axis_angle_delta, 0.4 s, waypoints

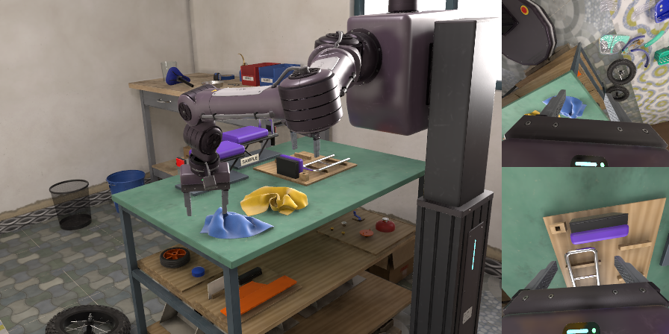R 601 -234 106, 6 -12 -99, 100 -5 7, 110. L 274 465 181, 26 -14 -95, 56 83 3, 74. Base. Camera -602 1050 630, 73 -61 -32, -65 -76 -5

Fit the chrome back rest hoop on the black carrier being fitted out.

right position: -0.8 -1.5 -5.0; rotation: -0.77 0.50 0.39 7.8
left position: 0.0 0.0 0.0
base: 0.0 0.0 0.0
